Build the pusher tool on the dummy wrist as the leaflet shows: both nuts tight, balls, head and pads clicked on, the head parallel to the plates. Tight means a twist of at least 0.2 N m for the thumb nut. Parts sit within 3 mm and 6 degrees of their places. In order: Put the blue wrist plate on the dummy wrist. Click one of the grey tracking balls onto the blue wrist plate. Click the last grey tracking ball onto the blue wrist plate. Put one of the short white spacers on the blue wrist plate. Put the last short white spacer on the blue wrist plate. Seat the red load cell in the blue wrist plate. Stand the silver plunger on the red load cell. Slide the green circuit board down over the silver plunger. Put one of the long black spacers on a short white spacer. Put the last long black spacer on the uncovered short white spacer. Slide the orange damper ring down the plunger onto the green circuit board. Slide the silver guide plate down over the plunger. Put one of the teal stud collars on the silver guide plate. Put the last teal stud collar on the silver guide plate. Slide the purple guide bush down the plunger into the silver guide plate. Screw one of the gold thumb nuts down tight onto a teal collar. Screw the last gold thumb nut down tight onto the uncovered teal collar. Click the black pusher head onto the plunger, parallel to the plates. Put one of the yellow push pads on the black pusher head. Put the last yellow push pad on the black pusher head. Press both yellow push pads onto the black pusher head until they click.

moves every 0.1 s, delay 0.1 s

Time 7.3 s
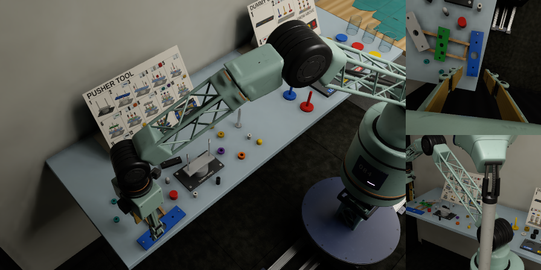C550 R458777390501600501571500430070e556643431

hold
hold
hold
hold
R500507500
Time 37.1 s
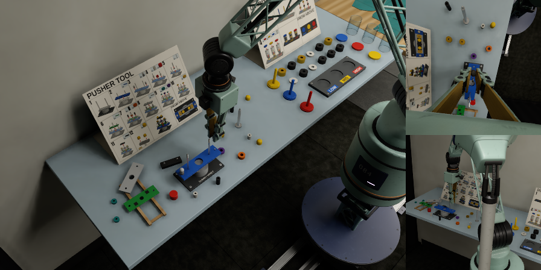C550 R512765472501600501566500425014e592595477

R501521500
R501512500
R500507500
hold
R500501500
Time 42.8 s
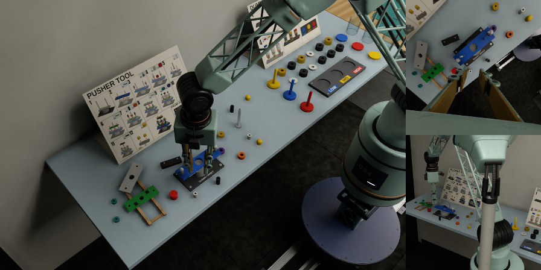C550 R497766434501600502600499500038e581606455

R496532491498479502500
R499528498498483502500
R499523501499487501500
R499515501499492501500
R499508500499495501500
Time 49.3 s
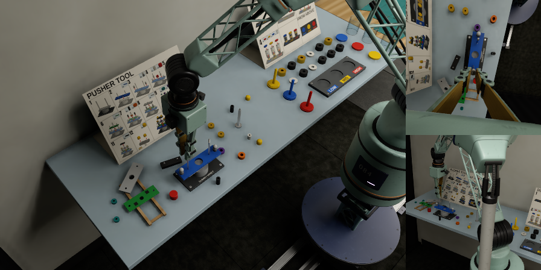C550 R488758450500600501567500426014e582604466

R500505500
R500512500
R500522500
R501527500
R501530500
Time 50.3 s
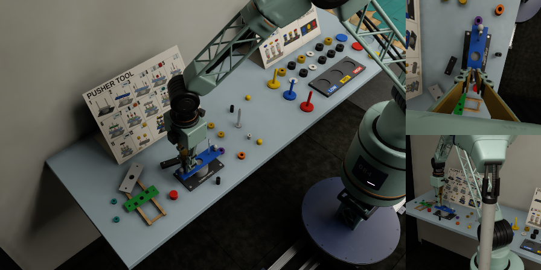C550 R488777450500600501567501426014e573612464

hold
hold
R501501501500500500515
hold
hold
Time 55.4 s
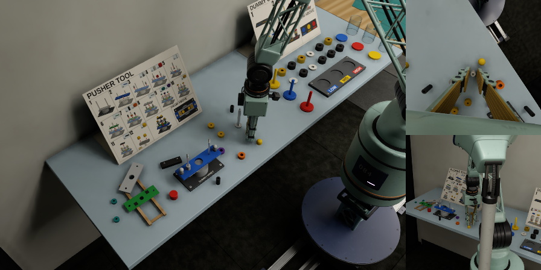C550 R548793497501600500493500400015e589598493

hold
hold
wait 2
R500493500500498500500
R499483500500496500500
R495470496500492500500
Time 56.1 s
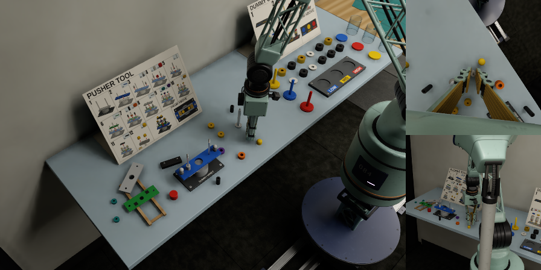C550 R548791497500600500495500400014e592595493

R488461490500487500500
R478461483500484499500
R469465478500483499500
R463470474500482499500
R463472472499482500500
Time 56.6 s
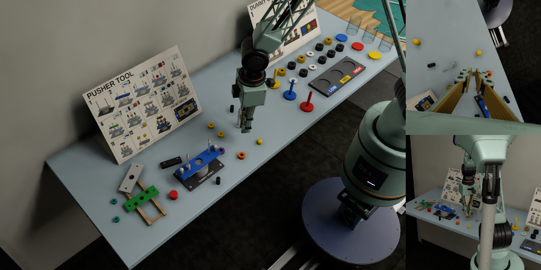C550 R538772490501600501521501402014e602588486

R462474471499483500500
R463475471499483500500
R464476472499483501500
R465479475498484501500
R470480478498486501500
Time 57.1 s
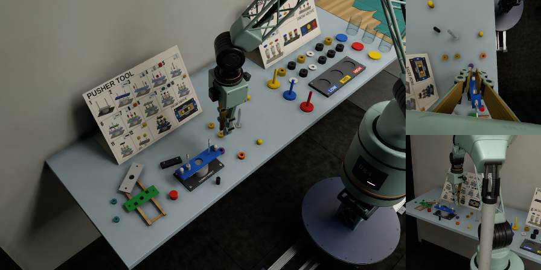C550 R518757475501600502551501414014e600590478

R474483482499488501500
R481488485499491501500
R486496489499493501500
R492502493499495501500
R496505497
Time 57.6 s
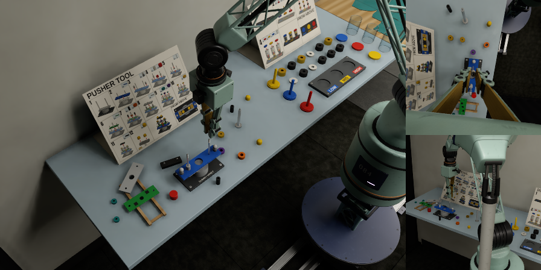C550 R508751467501600501565500424014e598591475

R499505500
hold
hold
hold
hold
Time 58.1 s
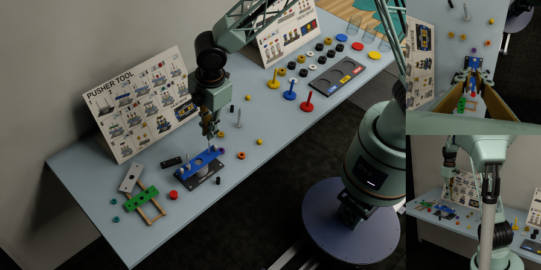C550 R507752467500600500566500425014e597592475

hold
R500500500500499500500
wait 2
R500503501
R501507502
R501509501
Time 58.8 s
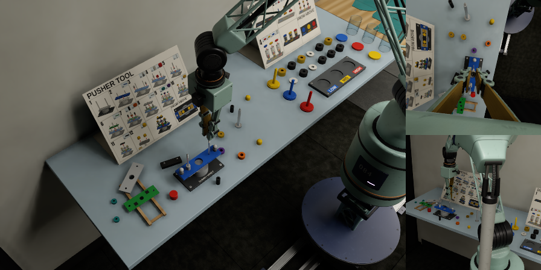C550 R507754467500600500567500426014e596592475

R501508500
R501507500
R501507500
hold
R500502500
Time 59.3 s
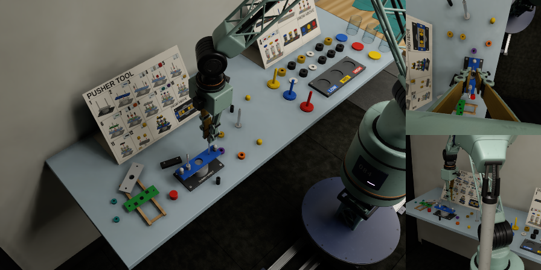C550 R508758467500600500567500426014e594594475

R500500500
hold
R500501500
R500506500
R499514500
R500523500
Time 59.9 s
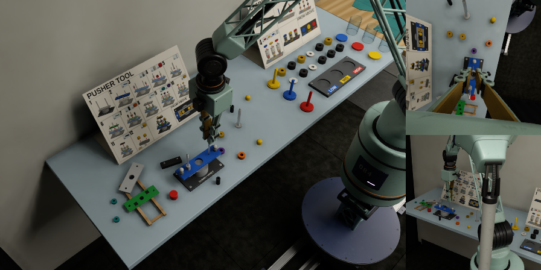C550 R508759467500600500567500426014e594594475

R500528500
R500530499
R500528499
R500521499
R501514499
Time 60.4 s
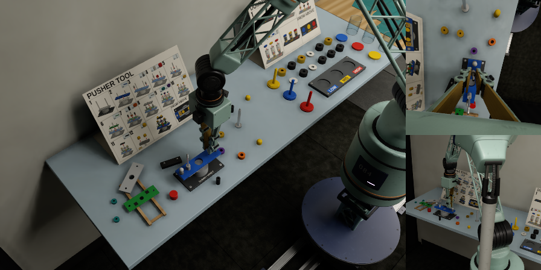C550 R508775467501600501567500426014e584601474

R500509499
R500506500
hold
hold
hold
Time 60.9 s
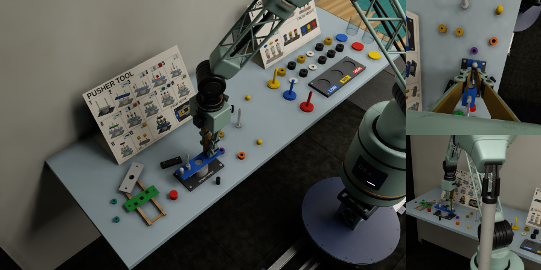C550 R508778467500600500567500426014e582602474

R500500499500500500515
hold
R500500500
hold
hold
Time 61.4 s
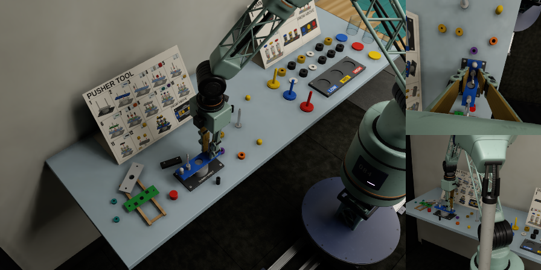C550 R508778467500600500567500426030e582602474

hold
R500492500
R500481500
R497466496
R491457489
R482459479
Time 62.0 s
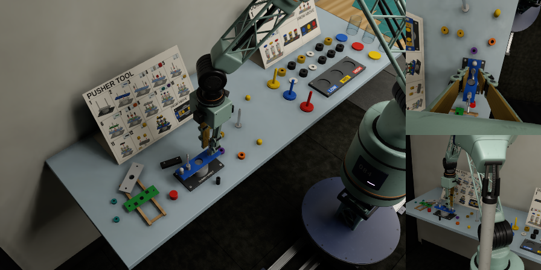C550 R507767466500600500567501426030e590597474

R474466472500500499521
R468476464
R467483459
R466489458
R465493460
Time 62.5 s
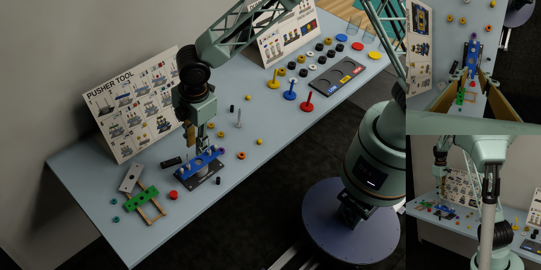C550 R494753450501600501567500426043e587599467

R466506461
R470522465
R478539475
R487547487
R494546495
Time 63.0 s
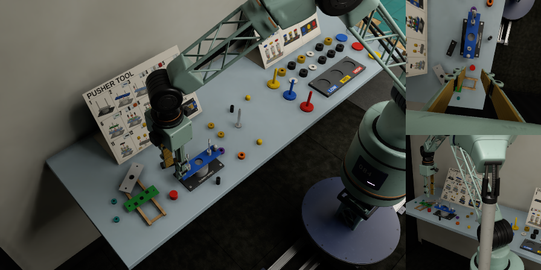C550 R477762431502600502567500426051e571616455

R498539498
R500531500
R500526500
R500518500
R499510499
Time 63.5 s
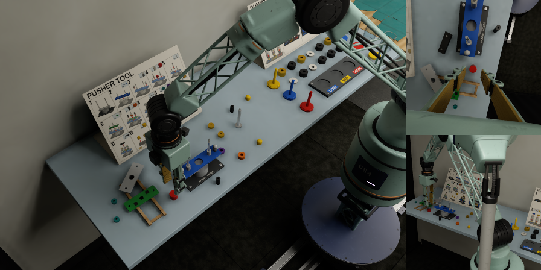C550 R476778431501600501567500426051e566622453

R500503500
hold
hold
hold
hold
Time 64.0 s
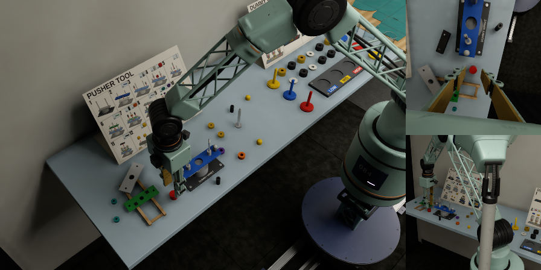C550 R476781431501600500567500426051e565622453

R499507499
R499515498
R499520499
R501519501
R500515501
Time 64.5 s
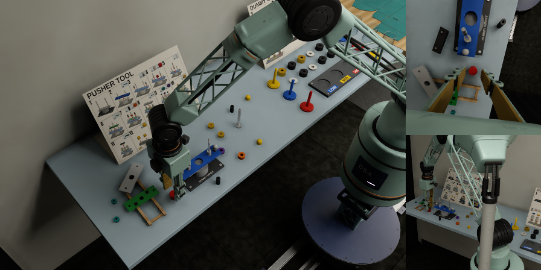C550 R476788430501600500567500426051e562626452

R500510500
hold
hold
R500500500
hold
R500500500500500500460
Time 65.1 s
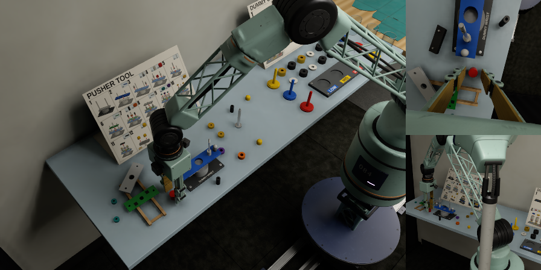C550 R476791430500600500567500426051e561628452

R500500500500500500460
R500500500500500500460
hold
R500500500500500500460
hold
hold
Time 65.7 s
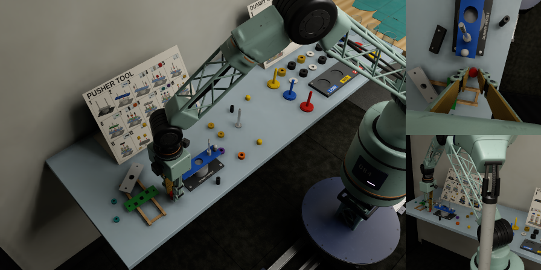C550 R476791430501600500567500426029e561628452

hold
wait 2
R500492500
R501482500
R502467500
R502455500
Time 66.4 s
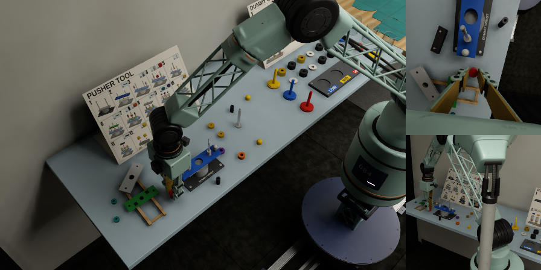C550 R476786430500600500567500426028e564623453

R501448500
R501447501
R505449508
R511452517
R519463528
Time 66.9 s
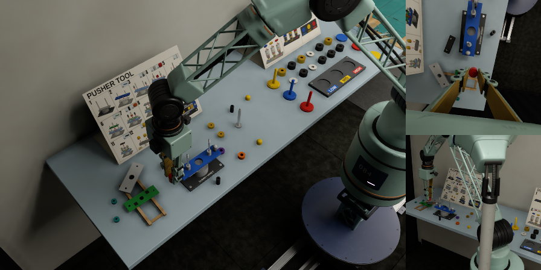C550 R478759432499600500567501426028e577609458

R527476536
R532490541
R533502541
R527519534
R521533525
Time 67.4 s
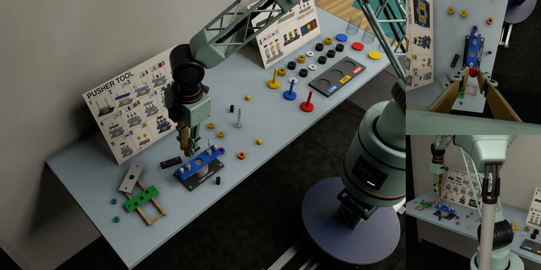C550 R493752452499600499567500426028e589598469

R512538514
R506534506
R502529502
R501524502
R501515502
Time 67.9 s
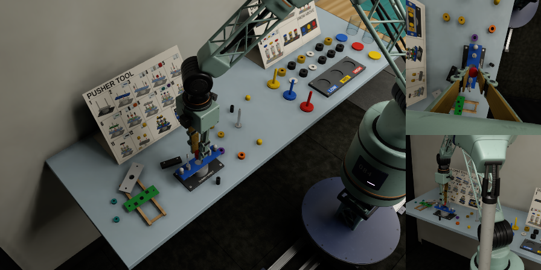C550 R498770457501600500567500426028e581604469

R500508502
R500503501
hold
hold
hold
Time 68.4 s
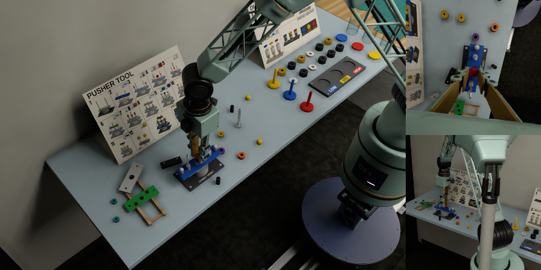C550 R498773458500600500567500426028e580605469

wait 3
R499503500
R499506501
R499509501
R500508500
R500507500
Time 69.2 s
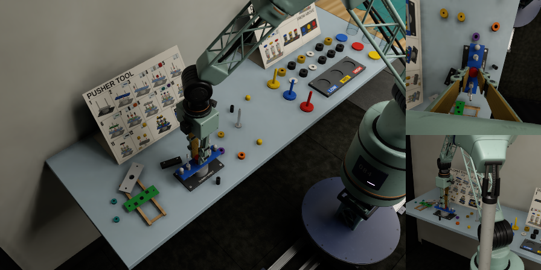C550 R498776458501600500567500426028e579606469

R500505501
R499503501
hold
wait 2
R501501500
R501502500
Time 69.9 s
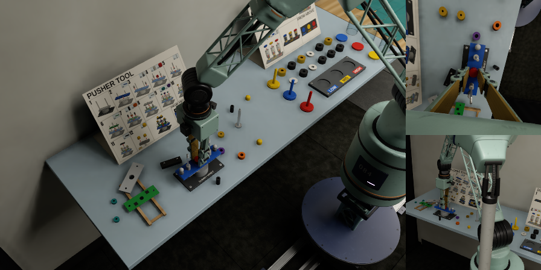C550 R498778459500600500567500426028e577607469

hold
hold
R500500500
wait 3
R500500500500500500514
hold
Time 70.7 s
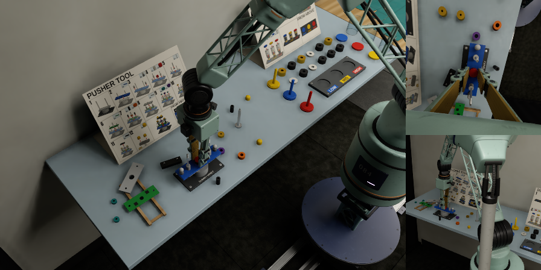C550 R498779459500600500567500426029e577607469

hold
hold
hold
hold
R499493500
R499483500
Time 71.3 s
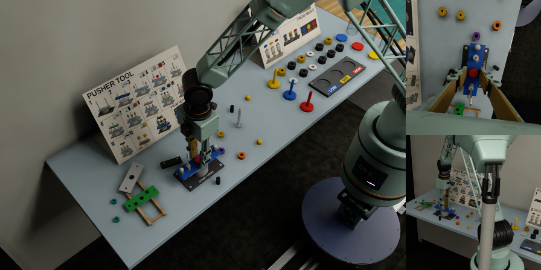C550 R498778459500600500567500426043e577607469

R499468500
R500458502
R506454508
R512458515500500500491
R520471526
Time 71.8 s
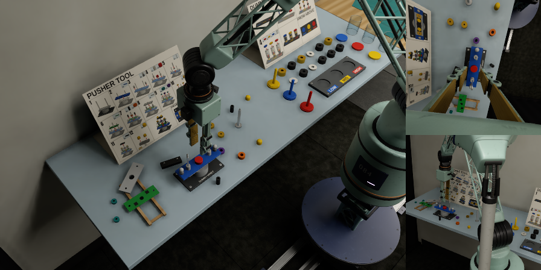C550 R500757462499600500567501426043e590596473

R527485536
R530499541
R530507541
R529511541501500498500
R530512542
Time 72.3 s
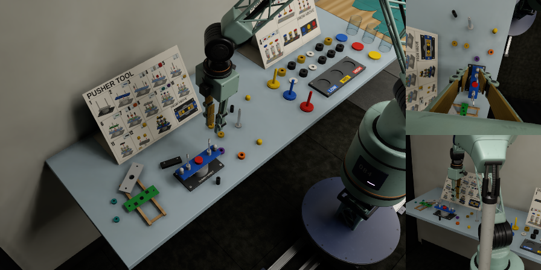C550 R515755482499600499567500426034e601589484

R531510542
R532509542
R530508542
R527507539
R524507534
